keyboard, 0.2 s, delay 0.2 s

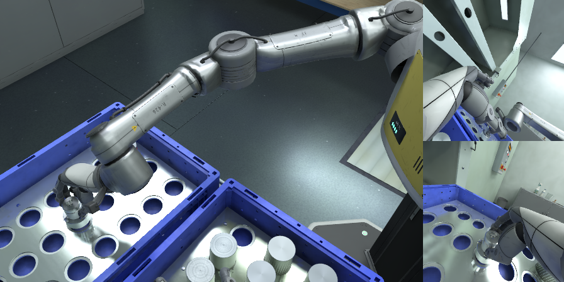R -312 771 499, -30 95 -9, -80 -20 57, 32, tips 14 26 134, 26 74 136, 7 73 135, -11 68 132. L -18 573 240, -42 -3 91, 82 42 39, 104, tips 9 10 133, 25 -112 135, 7 -113 135, -11 -113 131. Camera 883, 1 74 68, 100 -1 0

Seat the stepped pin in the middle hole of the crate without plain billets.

R> a1 f5 s2 x15
